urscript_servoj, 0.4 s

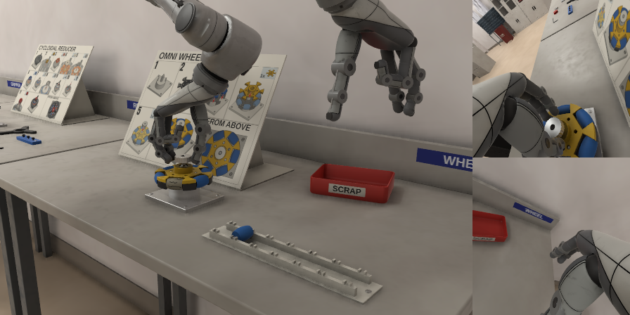R joints 67 57 -53 103 -125 80 -122, 652 -173 1015, 0 0 -100, 100 0 0, 104, tips 9 -10 133, 26 112 135, 7 113 135, -11 43 71. L joints 85 41 -93 111 110 -96 -137, 490 151 887, 0 -1 -100, 76 -65 0, 36, tips 14 -25 134, 26 -76 136, 7 -77 135, -11 -44 71. Torso joints 729. Camera 243 -661 1114, 39 88 -26, 91 -40 0
servoj([1.1724, 0.9945, -0.9234, 1.8038, -2.1748, 1.3975, -2.1319]) # right
rq_move(0) # right
set_thumb([0.009, -0.010, 0.133]) # right
set_index([0.026, 0.112, 0.135]) # right
set_middle([0.007, 0.113, 0.135]) # right
set_ring([-0.011, 0.043, 0.071]) # right
servoj([1.4791, 0.7176, -1.6305, 1.9392, 1.9240, -1.6690, -2.3936]) # left
rq_move(168) # left
set_thumb([0.014, -0.025, 0.134]) # left
set_index([0.026, -0.076, 0.136]) # left
set_middle([0.007, -0.077, 0.135]) # left
set_ring([-0.011, -0.044, 0.071]) # left
set_torso([0.729])

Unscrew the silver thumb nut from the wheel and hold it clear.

servoj([1.1716, 0.9938, -0.9238, 1.8033, -2.1755, 1.3964, -2.1317]) # right
set_ring([-0.012, 0.043, 0.072]) # right
servoj([1.4906, 0.6950, -1.6548, 1.9886, 1.8362, -1.7101, -2.5069]) # left
rq_move(191) # left
set_thumb([0.015, -0.026, 0.134]) # left
set_index([0.026, -0.068, 0.136]) # left
set_middle([0.007, -0.068, 0.135]) # left
set_ring([-0.011, -0.043, 0.071]) # left
